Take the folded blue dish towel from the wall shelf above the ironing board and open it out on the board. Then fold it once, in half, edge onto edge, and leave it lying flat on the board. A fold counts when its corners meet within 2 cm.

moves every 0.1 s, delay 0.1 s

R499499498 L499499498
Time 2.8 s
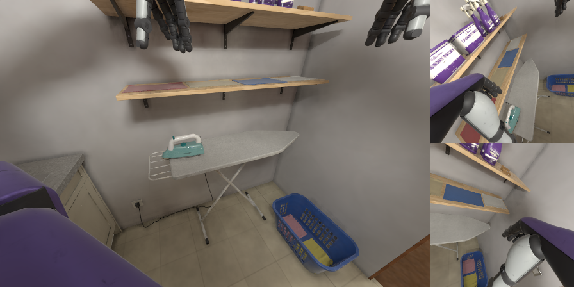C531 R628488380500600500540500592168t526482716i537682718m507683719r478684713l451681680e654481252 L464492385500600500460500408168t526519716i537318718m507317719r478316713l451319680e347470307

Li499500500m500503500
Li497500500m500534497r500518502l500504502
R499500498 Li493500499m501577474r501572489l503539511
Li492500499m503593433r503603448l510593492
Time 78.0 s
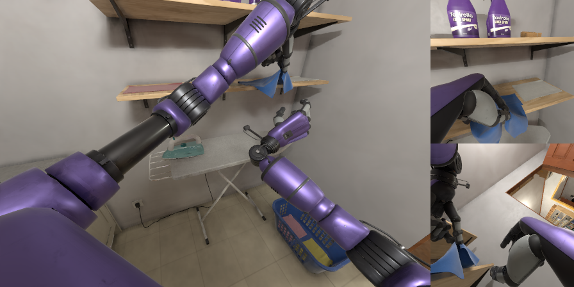C531 R601558437536476590573447457043t526533717i526630719m511576630r483571616l462569604e614621290 L589513466547580537536521409000t529429719i533406721m511421609r482425598l461427589e476536366

hold
hold
hold
hold
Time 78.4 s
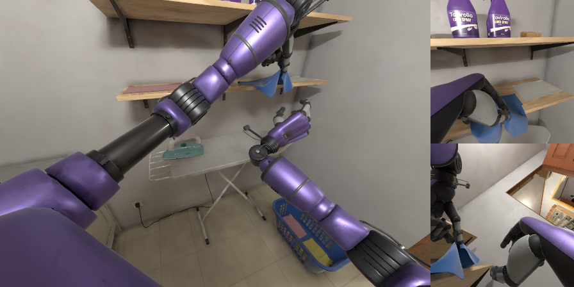C531 R601558437536476590573447457043t526533717i526630719m511576630r483571616l462569604e614621290 L589513466547580537536521409000t529429719i533406721m511421609r482425598l461427589e476536366

hold
hold
hold
hold
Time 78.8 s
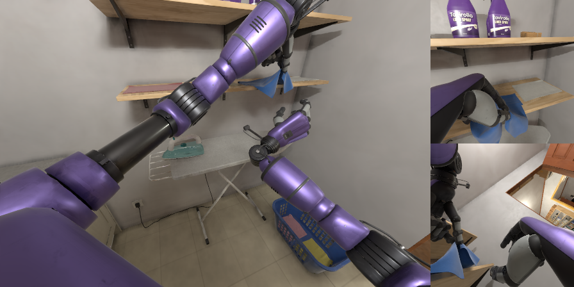C531 R601558437536476590573447457043t526533717i526630719m511576630r483571616l462569604e614621290 L589513466547580537536521409000t529429719i533406721m511421609r482425598l461427589e476536366

hold
hold
hold
hold
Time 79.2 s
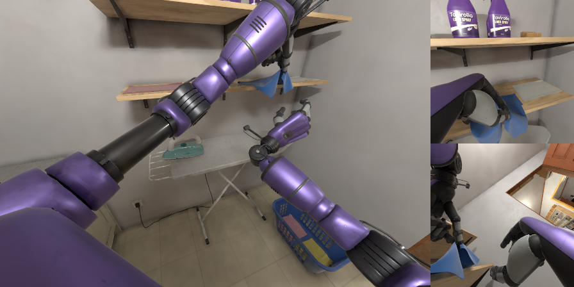C531 R601558437536476590573447457043t526533717i526630719m511576630r483571616l462569604e614621290 L589513466547580537536521409000t529429719i533406721m511421609r482425598l461427589e476536366

R500497504e494491507
R500496511e493482512
R500493521e491469519
R501491529e489460523
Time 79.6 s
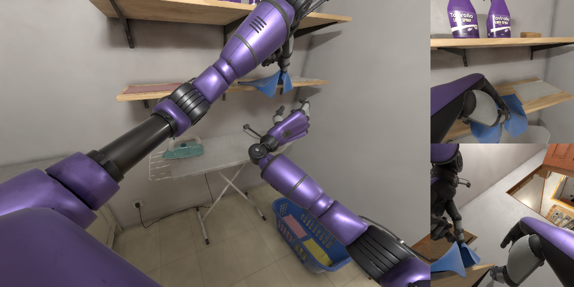C531 R601557441536475590573447456043t526533717i526630719m511576630r483571616l462569604e614617292 L589513466547580537536521409000t529429719i533406721m511421609r482425598l461427589e476536366

R503489532e484455524
R502489533497499501500e480456522
R502488531e476458520
R501487527e475461517
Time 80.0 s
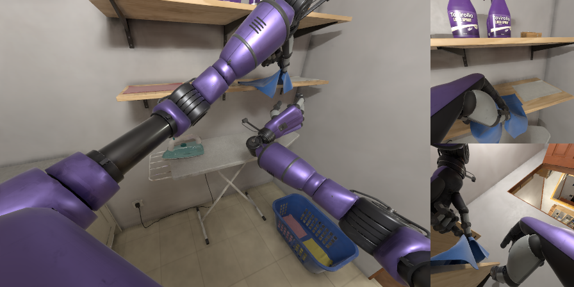C531 R602553456536472589572448454043t526533717i526630719m511576630r483571616l462569604e607599301 L589513466547580537536521409000t529429719i533406721m511421609r482425598l461427589e476536366

R501484519e480467513
R500481511e486474509
R500479503e493482506
R499478499
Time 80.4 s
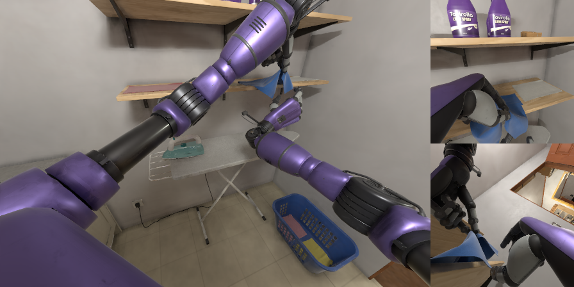C531 R603547464536473589572448455043t526533717i526630719m511576630r483571616l462569604e600585307 L589514466547580537536521409000t529429719i533406721m511421609r482425598l461427589e476536366

R499479498
R500480498
R500485498
R499490498
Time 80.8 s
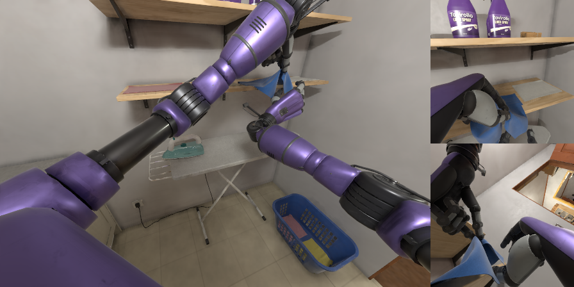C531 R603539464536476590573447457043t526533717i526630719m511576630r483571616l462569604e604580307 L589514466547580537536521409000t529429719i533406721m511421609r482425598l461427589e476536366

R499494498
hold
hold
hold
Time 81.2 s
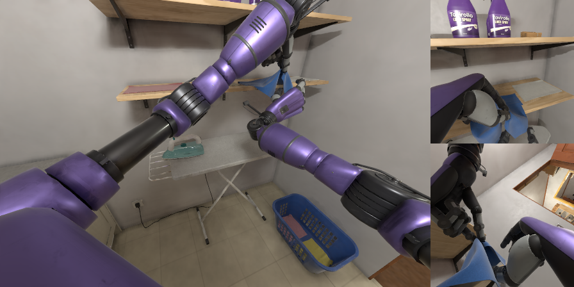C531 R603537464536476590573447457043t526533717i526630719m511576630r483571616l462569604e604579307 L589514466547580537536521409000t529429719i533406721m511421609r482425598l461427589e476536366

hold
hold
R499498497
hold
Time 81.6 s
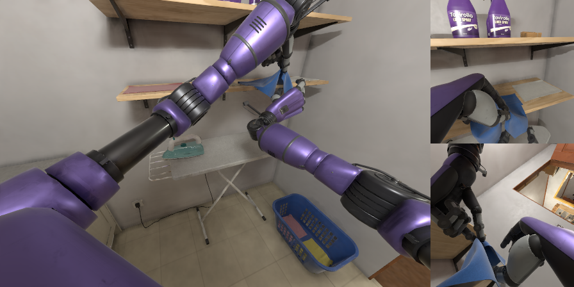C531 R603537464536476590573447457043t526533717i526630719m511576630r483571616l462569604e604579307 L589513466547580537536521409000t529429719i533406721m511421609r482425598l461427589e476536366

hold
hold
hold
hold
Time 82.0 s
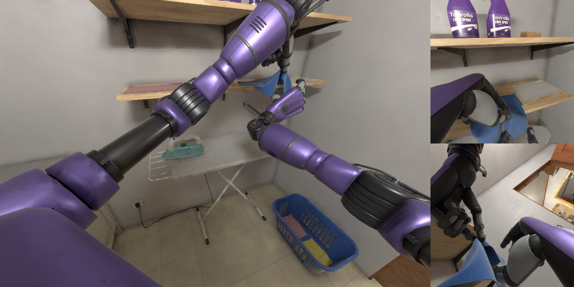C531 R603537464536476590573447457043t526533717i526630719m511576630r483571616l462569604e605579307 L589513466547580537536521409000t529429719i533406721m511421609r482425598l461427589e476536366

hold
hold
hold
hold
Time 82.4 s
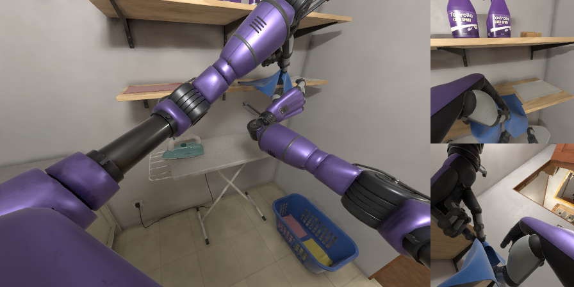C531 R603537464536476590573447457043t526533717i526630719m511576630r483571616l462569604e605579307 L589513466547580537536521409000t529429719i533406721m511421609r482425598l461427589e476536366

hold
hold
hold
hold
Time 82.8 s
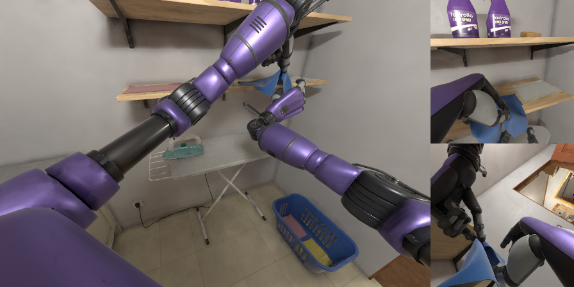C531 R603537464536476590573447457043t526533717i526630719m511576630r483571616l462569604e605579307 L589513466547580537536521409000t529429719i533406721m511421609r482425598l461427589e476536366

hold
hold
hold
hold
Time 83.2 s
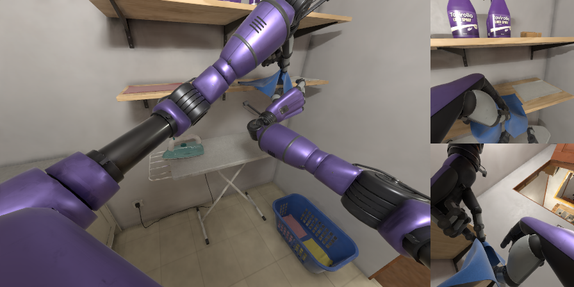C531 R603537464536476590573447457043t526533717i526630719m511576630r483571616l462569604e605579307 L589513466547580537536521409000t529429719i533406721m511421609r482425598l461427589e476536366

hold
hold
hold
hold
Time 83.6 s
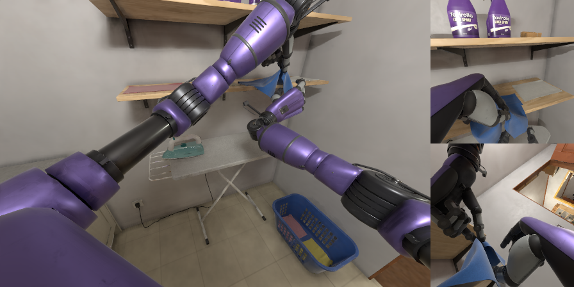C531 R603537464536476590573447457043t526533717i526630719m511576630r483571616l462569604e605579307 L589513466547580537536521409000t529429719i533406721m511421609r482425598l461427589e476536366

hold
hold
hold
hold
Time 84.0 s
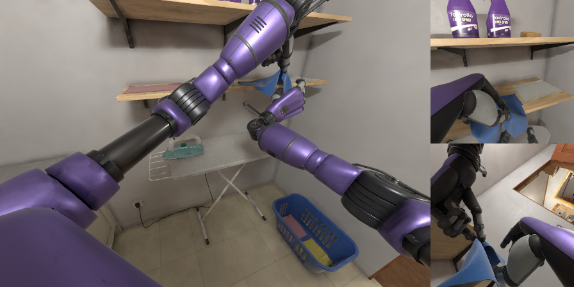C531 R603537464536476590573447457043t526533717i526630719m511576630r483571616l462569604e605579307 L589513466547580537536521409000t529429719i533406721m511421609r482425598l461427589e476536366

hold
hold
hold
hold
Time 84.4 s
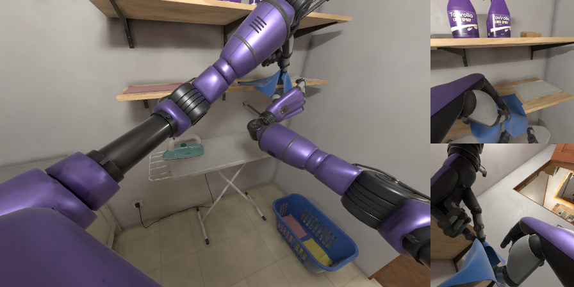C531 R603537464536476590573447457043t526533717i526630719m511576630r483571616l462569604e605579307 L589513466547580537536521409000t529429719i533406721m511421609r482425598l461427589e476536366

hold
hold
hold
hold
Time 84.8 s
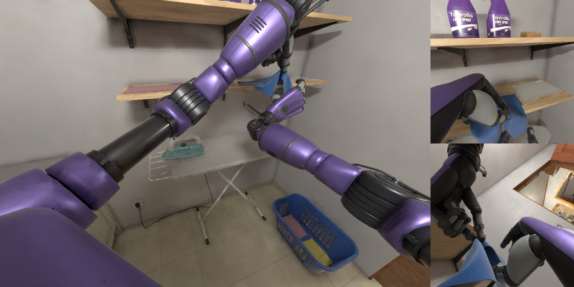C531 R603537464536476590573447457043t526533717i526630719m511576630r483571616l462569604e605579307 L589513466547580537536521409000t529429719i533406721m511421609r482425598l461427589e476536366

hold
hold
hold
hold
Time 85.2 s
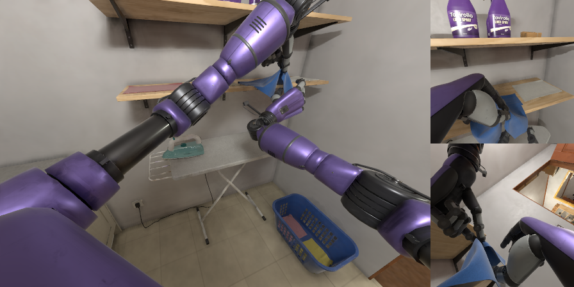C531 R603537464536476590573447457043t526533717i526630719m511576630r483571616l462569604e605579307 L589513466547580537536521409000t529429719i533406721m511421609r482425598l461427589e476536366

hold
hold
hold
hold
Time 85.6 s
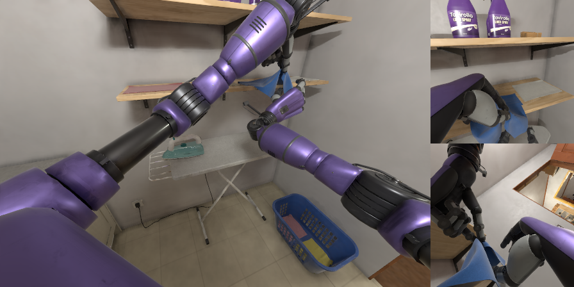C531 R603537464536476590573447457043t526533717i526630719m511576630r483571616l462569604e605579307 L589513466547580537536521409000t529429719i533406721m511421609r482425598l461427589e476536366

hold
hold
hold
hold
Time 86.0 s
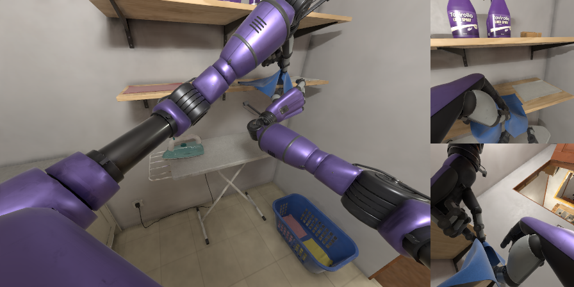C531 R603537464536476590573447457043t526533717i526630719m511576630r483571616l462569604e605579307 L589513466547580537536521409000t529429719i533406721m511421609r482425598l461427589e476536366

hold
hold
hold
hold
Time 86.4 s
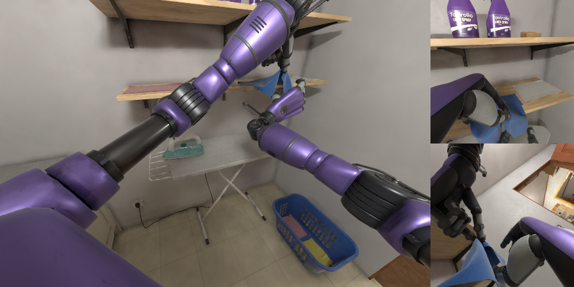C531 R603537464536476590573447457043t526533717i526630719m511576630r483571616l462569604e605579307 L589513466547580537536521409000t529429719i533406721m511421609r482425598l461427589e476536366

Rt500509500i500497500
Rt500510500i500496500
Rt500509500i500496500
Rt500506500i500496500
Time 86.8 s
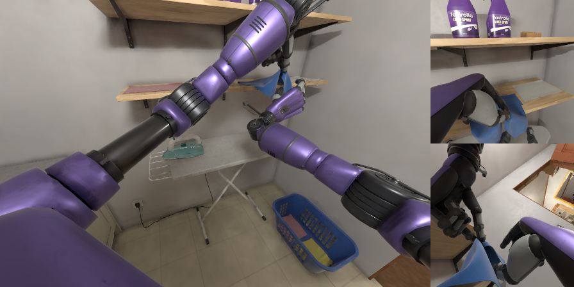C531 R603537464536476590573447457034t527542717i527628719m511576630r483571616l462569604e605579307 L589513466547580537536521409000t529429719i533406721m511421609r482425598l461427589e476536366

Rt500505500i500496500
Rt500505500i500496500
Rt500504500i500496500
Rt500504500i499496500
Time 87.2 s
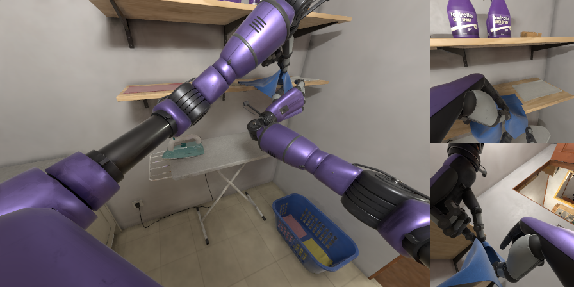C531 R603537464536476590573447457025t526548717i527624719m511576630r483571616l462569604e605579307 L589513466547580537536521409000t529429719i533406721m511421609r482425598l461427589e476536366

Rt500503500i499496500
Rt500503500i499495500
Rt500503500i500495500
Ri500494500
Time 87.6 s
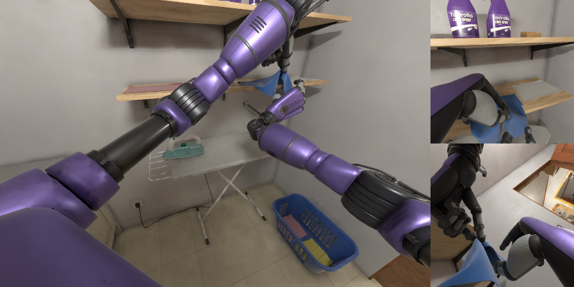C531 R603537464536476590573447457019t527552717i526619720m511576630r483571616l462569604e605579307 L589513466547580537536521409000t529429719i533406721m511421609r482425598l461427589e476536366

Rt500503500i500494500
Rt500503500i500494500
Ri501494500m499500500
Rt500503500i501494499
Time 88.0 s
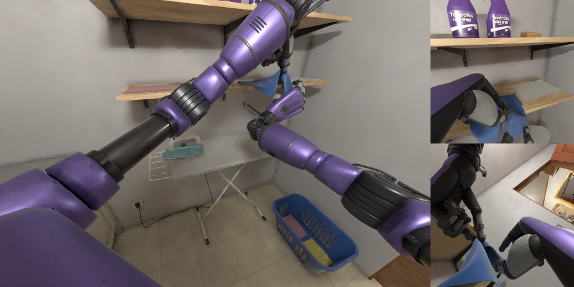C531 R603537464536476590573447457012t527556717i527613720m511576630r483571616l462569604e605579307 L589513466547580537536521409000t529429719i533406721m511421609r482425598l461427589e476536366

Rt499503500i501494499
Rt499503500i500495500
Rt499503500i500497500m499500500
Rt500503500i501497500
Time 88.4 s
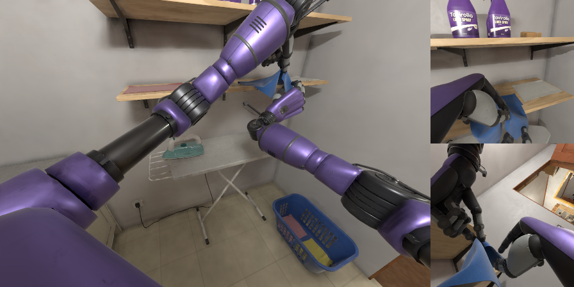C531 R603537464536476590573447457006t526559717i528606720m510576630r483571616l462569604e605579307 L589513466547580537536521409000t529429719i533406721m511421609r482425598l461427589e476536366

Rt500504500i500496500
Rt500504500
Rt500504500i499496500m501500500
Rt500504500i500496500
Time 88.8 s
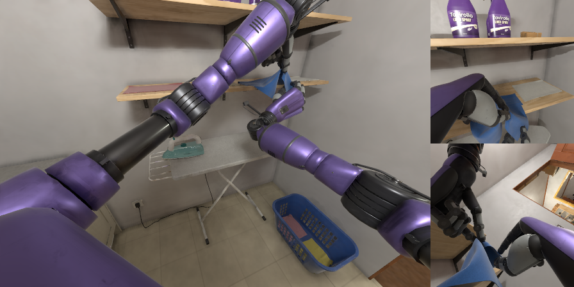C531 R603537464536476590573447457000t526564717i529602720m509576630r483571616l462569604e605579307 L589513466547580537536521409000t529429719i533406721m511421609r482425598l461427589e476536366

Rt500504500i500496500
Rt500504500i500495500
Rt500504500i500495500
Rt500504500i500495500
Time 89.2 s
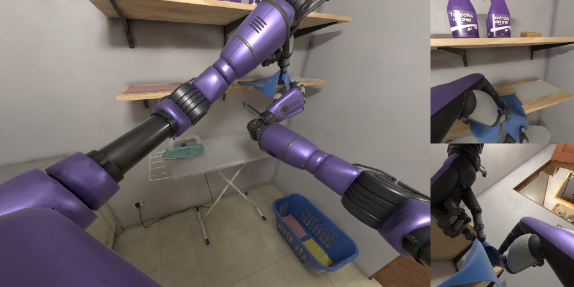C531 R603537464536476590573447457000t526568718i529596720m510576630r483571616l462569604e605579307 L589513466547580537536521409000t529429719i533406721m511421609r482425598l461427589e476536366

Rt500504500i501495500
Rt500505500i501494499
Rt500506500i501493499
Rt500506498i501493498
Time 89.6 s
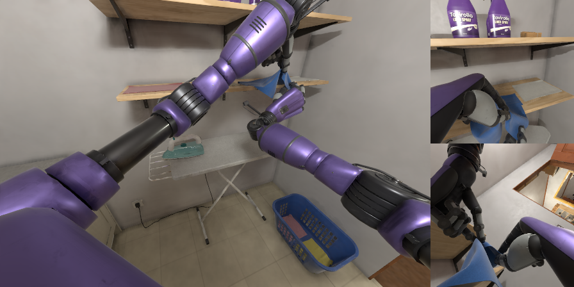C531 R603537464536476590573447457000t526570719i529594721m510576630r483571616l462569604e605579307 L589513466547580537536521409000t529429719i533406721m511421609r482425598l461427589e476536366

Rt501517494i503480494m500500496r500500496l501500496
Rt503528489i505469489m501499494r500500495
Rt503534487i506466486r500500495l502501495
Rm500500494r500500495l501501496
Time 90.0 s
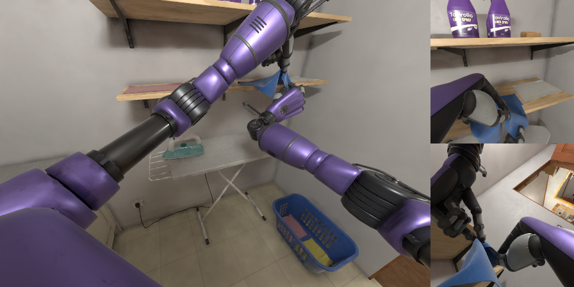C531 R603537464536476590573447457000t526568719i529591720m511575625r483570612l463569601e605579307 L589514466547580537536521409000t529429719i533406721m511421609r482425598l461427589e476536366

Ri506469487m500500494r500501495l501501496
Rm500500494r500501495l501501496
Rm500500495r500501495l500501496
Rm500500495r499501495l500501496
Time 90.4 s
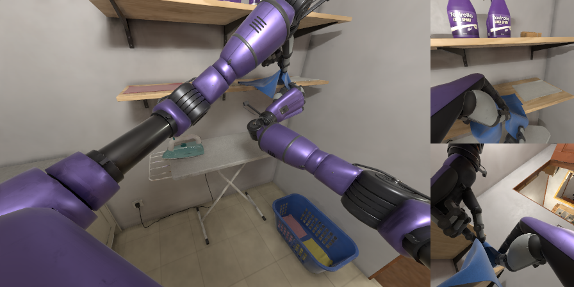C531 R603537464536476590573447457000t526569719i529592720m511575618r483571606l463570595e605579307 L589513466547580537536521409000t529429719i533406721m511421609r482425598l461427589e476536366

Rm500500495r499501495l500501496
Rm500501496r499501496l500501496
Rm500502497r500502497l500501497
Rm500502498r500502498l500501498
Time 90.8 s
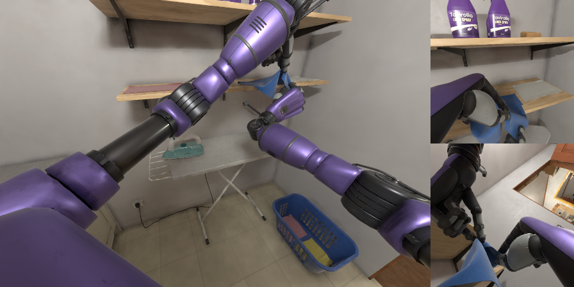C531 R603537464536476590573447457000t526569719i529592720m511576612r482572600l462572590e605579307 L589513466547580537536521409000t529429719i533406721m511421609r482425598l461427589e476536366

Rm500502498r500503498l500501499
hold
Rm500501499r499502499
hold
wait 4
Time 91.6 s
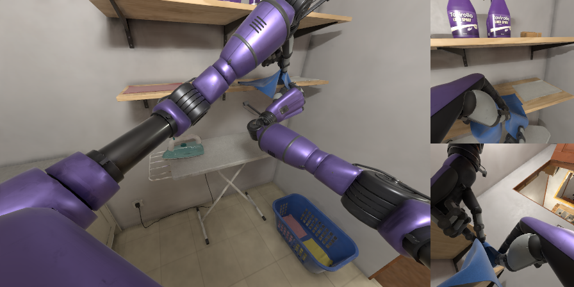C531 R603537464536476590573447457000t526569719i529592720m511579610r482575598l461573589e605579307 L589513466547580537536521409000t529429719i533406721m511421609r482425598l461427589e476536366

hold
hold
hold
hold
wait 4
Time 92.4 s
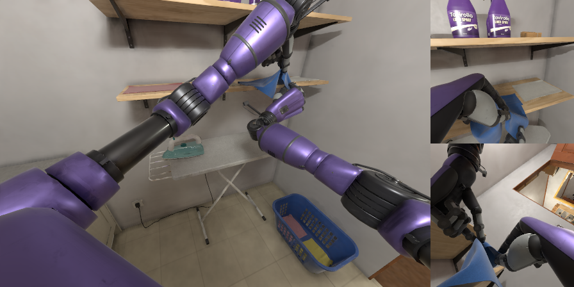C531 R603537464536476590573447457000t526569719i529592720m511579610r482575598l461573589e605579307 L589513466547580537536521409000t529429719i533406721m511421609r482425598l461427589e476536366

hold
hold
hold
hold
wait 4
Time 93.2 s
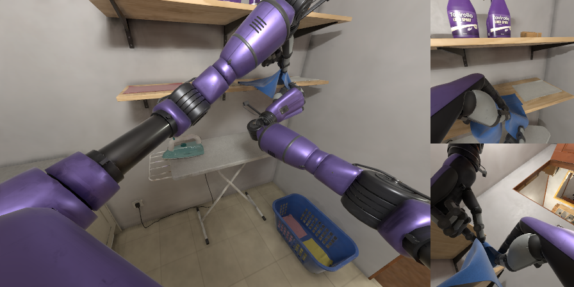C531 R603537464536476590573447457000t526569719i529592720m511579610r482575598l461573589e605579307 L589513466547580537536521409000t529429719i533406721m511421609r482425598l461427589e476536366

hold
hold
hold
hold
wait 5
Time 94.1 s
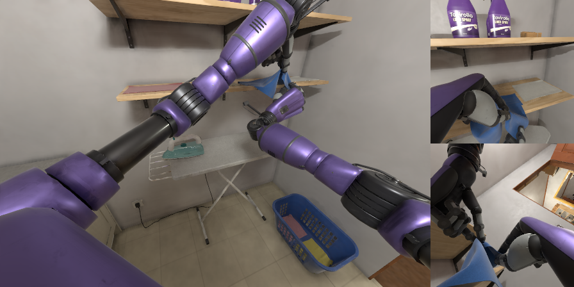C531 R603537464536476590573447457000t526569719i529592720m511579610r482575598l461573589e605579307 L589513466547580537536521409000t529429719i533406721m511421609r482425598l461427589e476536366

hold
hold
hold
hold
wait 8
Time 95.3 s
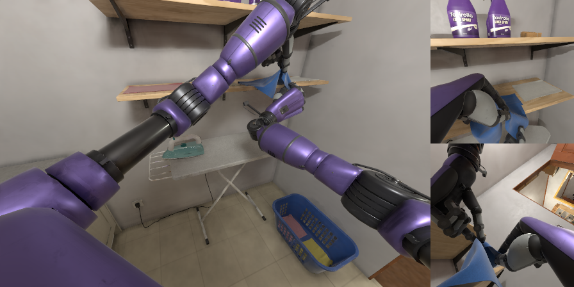C531 R603537464536476590573447457000t526569719i529592720m511579610r482575598l461573589e605579307 L589513466547580537536521409000t529429719i533406721m511421609r482425598l461427589e476536366

hold
hold
hold
hold
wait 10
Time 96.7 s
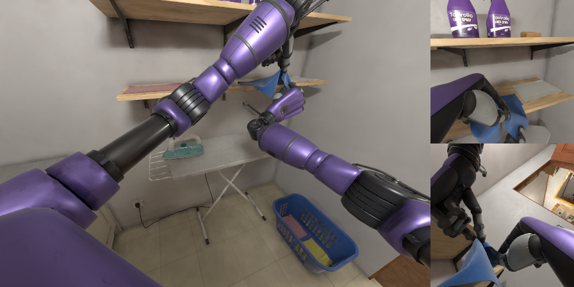C531 R603537464536476590573447457000t526569719i529592720m511579610r482575598l461573589e605579307 L589513466547580537536521409000t529429719i533406721m511421609r482425598l461427589e476536366

hold
hold
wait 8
R502497497498499497500 L499500498
R504496497495498494500 L500502498500500499500
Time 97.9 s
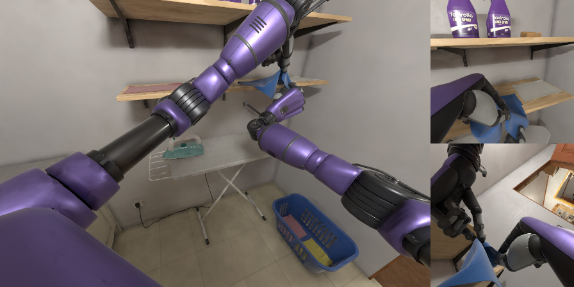C531 R603537464536476590573447457000t526569719i529592720m511579610r482575598l461573589e605579307 L589513466547580537536521409000t529429719i533406721m511421609r482425598l461427589e476536366

R508495496491496491500 L501503497
R508494496489494488500 L501505497501501498500
R509493495488494487500e547492485 L500505497
R509493495488493486500 L500506497
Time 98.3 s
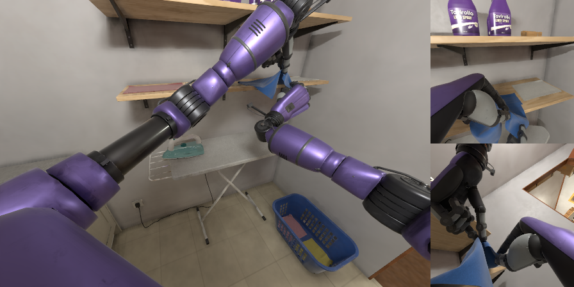C531 R605536464530483594568434467000t526569719i529592720m511579610r482575598l461573589e620579303 L590515466549579537536521409000t529429719i533406721m511421609r482425598l461427589e475538367

R509494496488493486500 L500504497500501499500
R510494495488493486500 L501505497500501498500
R508493496488493486500 L501506497
R508493497488492487500e535481480 L500506498500500498500
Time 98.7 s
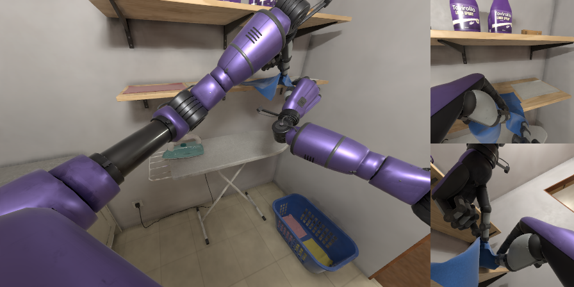C531 R608535463520496598554417486000t526569719i529592720m511579610r482575598l461573589e641573295 L590518465551578538535521409000t529429719i533406721m511421609r482425598l461427589e474543368

R509492497489491487500e532478481 L500504497501500498500
R510492497490489487500e532478478 L500504496501501498500
R509493498490488486500e528478480 L500505496
R510492499490489487500e524477480 L500505497500501498500
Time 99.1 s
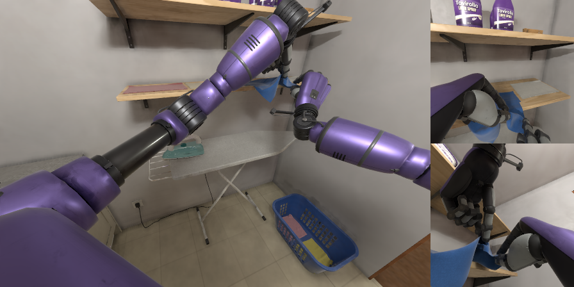C531 R611533463510509599537407505000t526569719i529592720m511579610r482575598l461573589e658563286 L591520464553576539536521409000t529429719i533406721m511421609r482425598l461427589e472547370

R509492498490489487500e519477483 L500505496
R509490498491489487500e515477485 L500505496500501498500
R509490498491489487500e511476487 L501504496
R509492498490489487500 L501505496500500499500
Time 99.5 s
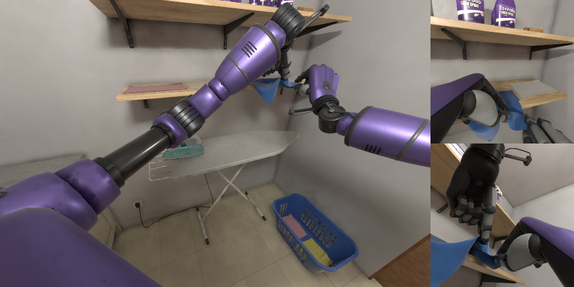C531 R614531463498521598516404521000t526569719i529592720m511579610r482575598l461573589e668551276 L591523464555574539536521409000t529429719i533406721m511421609r482425598l461427589e471551371

R507492498492491490500 L500503497501500499500
R505495496494494493500 L499503498
R501496497497497497500 L499501499
hold
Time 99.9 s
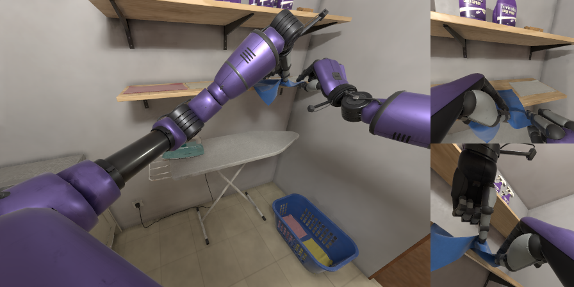C531 R617530464490533594497406533000t526569719i529592720m511579610r482575598l461573589e673541270 L592525463556572540536522409000t529429719i533406721m511421609r482425598l461427589e470554371

hold
hold
R499498498
hold
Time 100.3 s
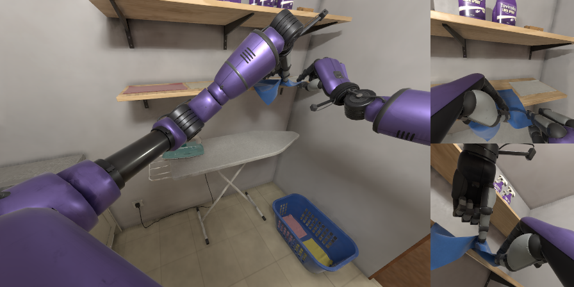C531 R617530463490534593497406534000t526569719i529592720m511579610r482575598l461573589e673540270 L592525463556573539536521409000t529429719i533406721m511421609r482425598l461427589e470554371

hold
hold
L499498498500500499500
hold
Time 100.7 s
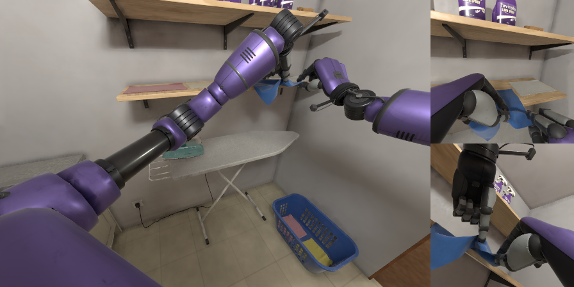C531 R617530463490534593497406534000t526569719i529592720m511579610r482575598l461573589e673540270 L592525463556573539536521409000t529429719i533406721m511421609r482425598l461427589e470554371

hold
hold
hold
hold
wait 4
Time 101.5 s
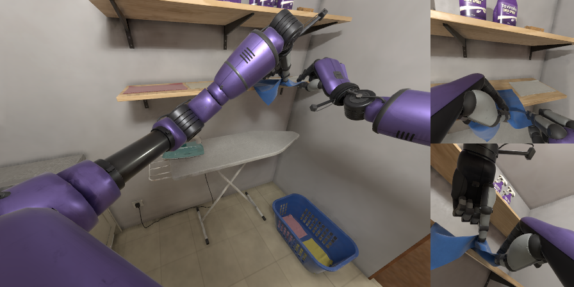C531 R617530463490534593497406534000t526569719i529592720m511579610r482575598l461573589e673540270 L592525463557572539536521409000t528429719i533406721m511421609r482425598l461427589e470554371

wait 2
Lt500473489i500527489m500500502r500500501l501501501
Lt499498496i497499498m500502509r500504505l501501503
Lt500521500i495474499m500499513r500502509l501502508
Lt501531500i497465499m500502516r500503510l501503508
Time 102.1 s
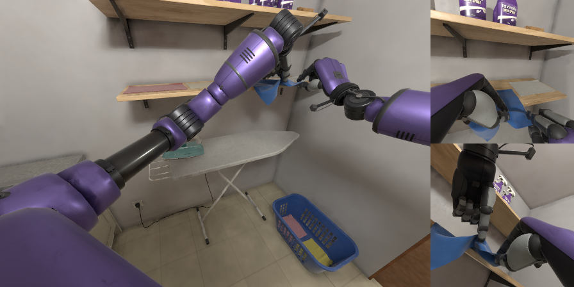C531 R617530463490534593497406534000t526569719i529592720m511579610r482575598l461573589e673540270 L592525463557572539536521409000t526430717i530405720m511423615r483427601l462428591e470554371

Lt500535501i496463500
Li499485499m500502507r500500503l500501503
Lt499508500r500500504l501500503
Ll501500503
